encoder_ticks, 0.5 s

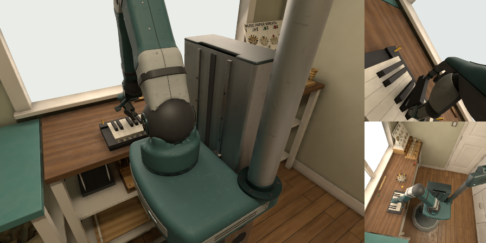R joints 95 26 137 -30 -20, 19 -465 103, -23 -18 -96, 19 -97 14, 45, tips 14 6 124, 15 88 125, 6 45 63. Torso joints 648. Base. Camera 236 358 574, -43 -73 -54, -86 51 0
3133,2345,3608,1702,1818,45,14,6,124,15,88,125,6,45,63,648,0,0,2048

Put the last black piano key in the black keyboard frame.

3263,2401,3539,1715,1811,30,16,15,124,16,79,125,6,45,63,648,0,0,2048
